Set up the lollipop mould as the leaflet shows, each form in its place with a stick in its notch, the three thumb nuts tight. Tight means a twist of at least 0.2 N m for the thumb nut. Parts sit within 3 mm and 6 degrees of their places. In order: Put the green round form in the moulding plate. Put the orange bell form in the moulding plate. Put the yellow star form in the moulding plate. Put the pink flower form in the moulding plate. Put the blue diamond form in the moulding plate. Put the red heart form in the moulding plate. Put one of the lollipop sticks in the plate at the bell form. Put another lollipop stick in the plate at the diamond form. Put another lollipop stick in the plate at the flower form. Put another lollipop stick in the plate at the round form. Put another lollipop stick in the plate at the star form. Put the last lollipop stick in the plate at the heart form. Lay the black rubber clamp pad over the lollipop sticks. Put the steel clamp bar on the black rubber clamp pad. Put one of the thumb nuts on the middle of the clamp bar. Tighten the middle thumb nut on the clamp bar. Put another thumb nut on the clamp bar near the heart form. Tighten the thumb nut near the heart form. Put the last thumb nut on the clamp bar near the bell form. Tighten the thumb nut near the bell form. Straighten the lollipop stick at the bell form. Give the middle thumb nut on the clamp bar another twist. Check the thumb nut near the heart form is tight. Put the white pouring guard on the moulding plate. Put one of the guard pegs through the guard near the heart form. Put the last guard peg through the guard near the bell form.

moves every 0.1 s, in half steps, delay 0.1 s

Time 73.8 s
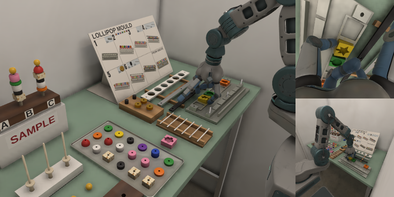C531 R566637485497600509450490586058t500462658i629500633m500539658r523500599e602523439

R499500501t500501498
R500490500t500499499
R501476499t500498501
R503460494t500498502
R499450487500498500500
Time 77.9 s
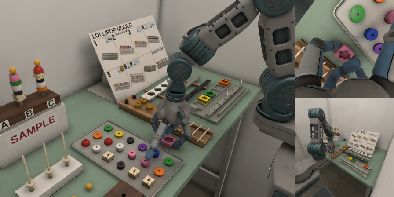C531 R525642417497600495416500554044t500471658i629500633m500534659r523500599e575524414

Rm500493500
Rm500492499
Rm500491499
Rm500490497
Rt500501499m500489496
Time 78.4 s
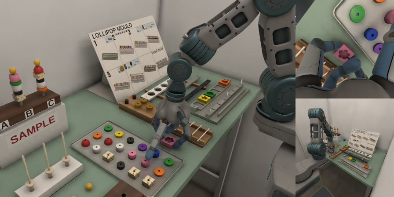C531 R524642417497600495416500554037t500471658i629500633m500527659r523500599e575524414

Rt500503498m500488495
Rt500505497m500488495
Rt500508497
R500496500t500510497m500489495
R501490501t500512497
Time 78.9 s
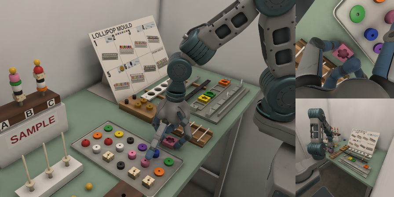C531 R525642417497600495416500554035t500469657i629500633m500523658r523500599e576524414

R501484501
R500482500
R500478500
R500476500
R500478500
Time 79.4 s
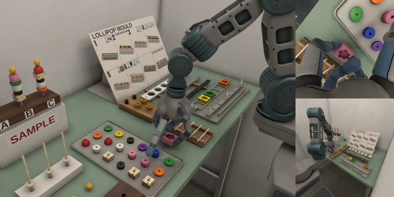C531 R525638417497600495416500554035t500472658i629500633m500526659r523500599e578523414

R499486501
R500492500
R500498500
hold
hold
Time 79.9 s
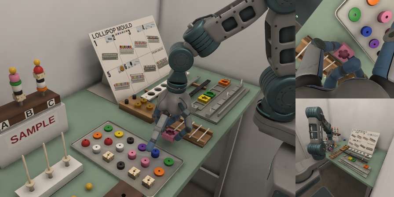C531 R525634417497600495416500554035t500472658i629500633m500526659r523500599e581522414

R501496501500504500500
R504492504500510500500
R507486507500518500500
R507482510500524500500
R509476513501530499500
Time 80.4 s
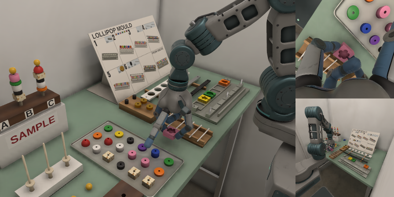C531 R525632419497600496422500562035t500472658i629500633m500526659r523500599e582521414

R512472516501534499500
R515472519500538500500
R516476521500538500500
R519486526500538500500
R520492531500538500500
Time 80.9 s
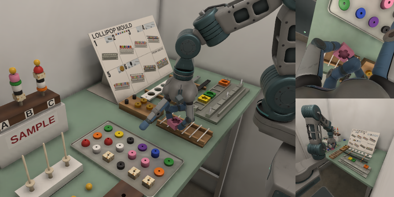C531 R529625423495600497446500584035t500472658i629500633m500526659r523500599e590520413

R523496534499538499500
R524496532500538497500
R523496531501538499500
R523496531500538500500
R523496534500538500500
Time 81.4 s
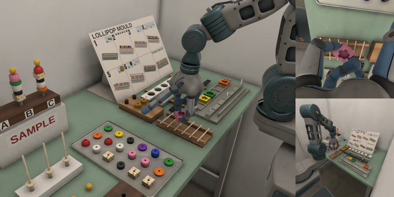C531 R535624432495600499480500598035t500472658i629500633m500526659r523500599e594519413

R523496534501538499500
R523496531501538499500
R523496531500538500500
R523496534500538500500
R522496536500540500500
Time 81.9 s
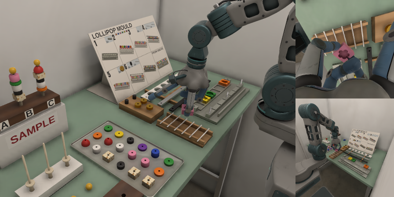C531 R541623441495600501516500599035t500472658i629500633m500526659r523500599e598519414

R524498538500540500500
R528498540501538499500e511500512
R531500542501538499500
R531500542500538500500
R531498542500538500500
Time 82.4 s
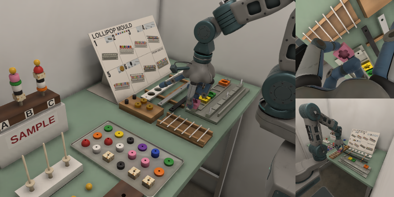C531 R548623452496600502550500587035t500472658i629500633m500526659r523500599e601519416

R529498544500538500500
R530498545500538500500
R532498544500538500500
R531498542501538499500
R529498544501538499500
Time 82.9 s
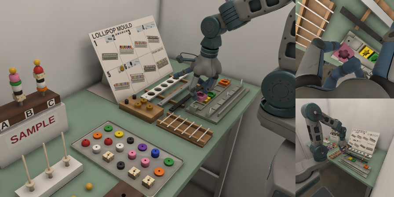C531 R557622465498600503580500561035t500472658i629500633m500526659r523500599e602519419

R529500544500538500500
R529500544500538500500
R531502542500538500500
R528502542500540500500
R528504542500540500500
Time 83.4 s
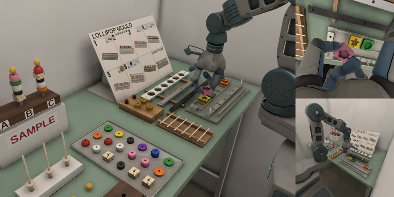C531 R565623476499600503596500528035t500472658i629500633m500526659r523500599e601519424

R528504542501538499500
R528506542501538499500
R529504544500538500500
R531504542500538500500
R531504542501538501500
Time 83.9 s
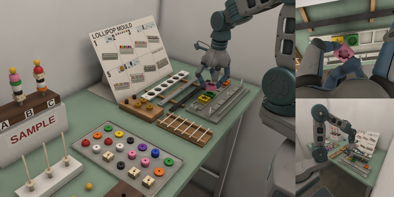C531 R573624488501600503600500492035t500472658i629500633m500526659r523500599e601521432

R528504542501538501500
R528504542500538500500
R527506538501534499500
R521508532501532499500
R516514523500530500500
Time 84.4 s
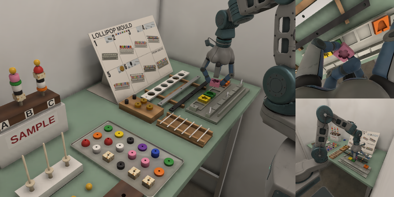C531 R580626498502600503591500459035t500472658i629500633m500526659r523500599e601523439

R511520515500526500500
R507520510500522500500
R505518506501518501500
R505516506501514501500
R504514504501512499500
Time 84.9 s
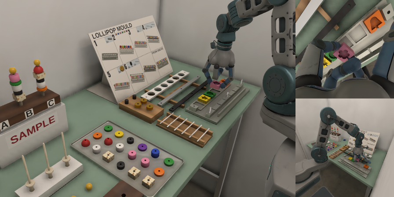C531 R582630501502600502582500443035t500472658i629500633m500526659r523500599e600524443

R503510503501510499500
R501506501500506500500
hold
hold
hold
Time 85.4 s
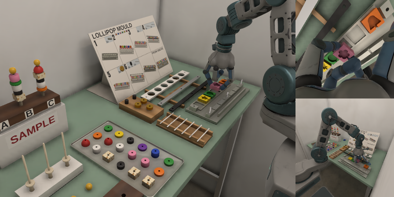C531 R582632502502600503579500438035t500472658i629500633m500526659r523500599e599525445

R499504501
R500510503499502501500
R498512504
R500512506
R500510503
R499510501
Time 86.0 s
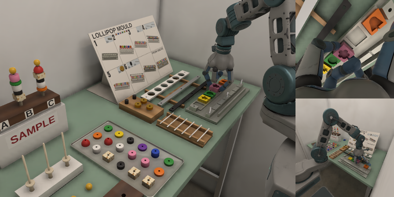C531 R582635503501600502578500438035t500472658i629500633m500526659r523500599e599526447

R500508500
R500506500
hold
hold
hold
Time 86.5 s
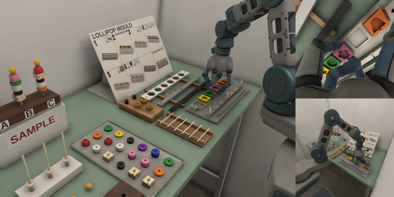C531 R582637503501600502578500438035t500472658i629500633m500526659r523500599e599526448

hold
R501502499
hold
R500502500
R500502500
R500502500
R500504500
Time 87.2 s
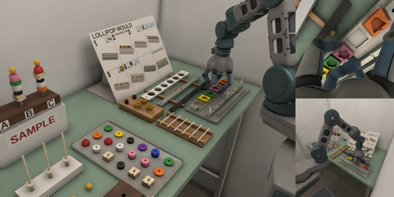C531 R582637503501600502578500438035t500472658i629500633m500526659r523500599e599527448

R500504500
hold
Rt500499500m500495498
Rm500492497
Rm500489496
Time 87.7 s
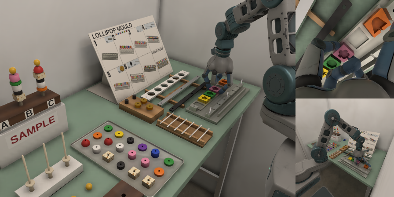C531 R582638503502600502578500438036t500470658i629500633m500526659r523500599e598527448

Rt500490499m500505499
R499500501499500501500t500491498m500505499
R499500501t500491498
Rt500496500m500507500
Rt500501501m500508500
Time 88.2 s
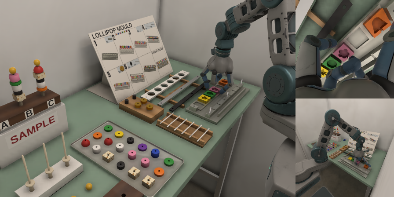C531 R582638503501600501578500438052t500459656i629500633m500530657r523500599e599527449

Rt500503501
hold
Rt500502500
hold
hold
R500490500
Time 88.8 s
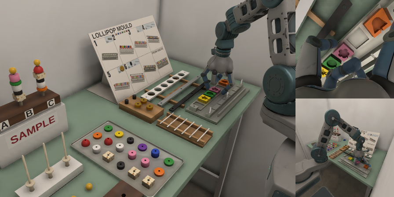C531 R582638503501600501578500438055t500463657i629500633m500537657r523500599e599527449

R500476500
R500458500
R500446497500496500500
R499446490499488499500
R499454482499478499500
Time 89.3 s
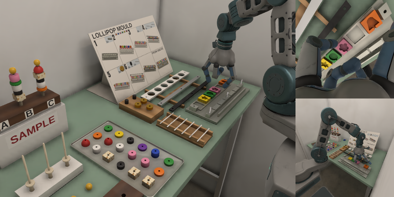C531 R582627502501600501581500441055t500463657i629500633m500537657r523500599e600524442

R501466475500470500500
R503476470500466500500e520488471
R503480470499464499500
R501482472497464500500
R500480470499464501500
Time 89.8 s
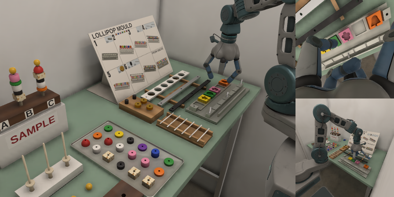C531 R583620495501600502594500465055t500463657i629500633m500537657r523500599e604521435

R501480469499464501500
R503480470499464499500
R500480470499464499500
R498484472497464500500
R501488475499464501500
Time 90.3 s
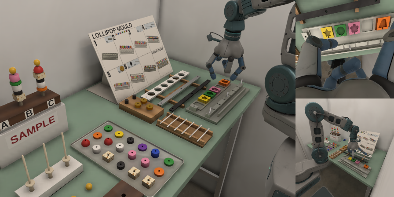C531 R583615487500600502600500499055t500463657i629500633m500537657r523500599e608519427

R501492475500464500500
R500494476500464500500
R500496476499464499500
R501496477499464499500
R501496477497464500500
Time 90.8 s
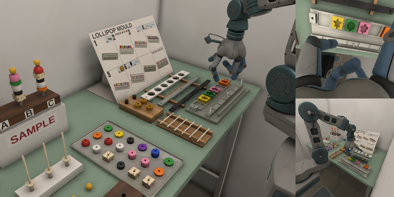C531 R583613481500600501595499532055t500463657i629500633m500537657r523500599e611519421

R501494475499464501500
R501494475500464500500
R501494475499464499500
R500496476499464499500
R500496479500464500500
